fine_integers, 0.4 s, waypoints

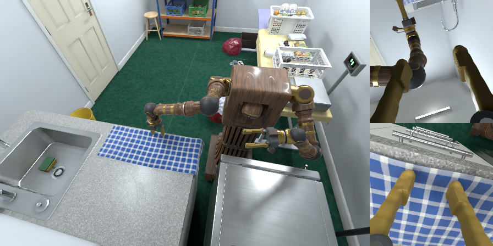R 358 -543 949, 0 0 -100, 0 100 0, 46. L 410 -54 1120, 17 -98 -14, 98 17 2, 60. Camera 876 -213 1796, -58 -17 -79, -23 97 -4
35766,-54290,94916,4,-31393,37,4605,40997,-5434,112031,11840,13817,-10032,6013

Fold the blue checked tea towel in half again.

35868,-53786,93922,283,-31474,-92,4605,40998,-5425,112028,11756,13918,-10129,6013
